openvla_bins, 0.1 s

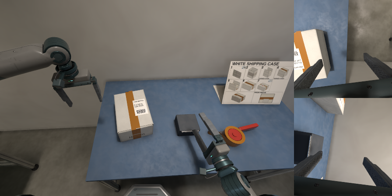R 250 127 634, -21 -68 71, -3 -72 -70, 128. L -293 15 624, 0 64 76, -97 17 -15, 128. Base. Head 0 50. Camera 1542, 0 -64 -77

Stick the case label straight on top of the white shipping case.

done
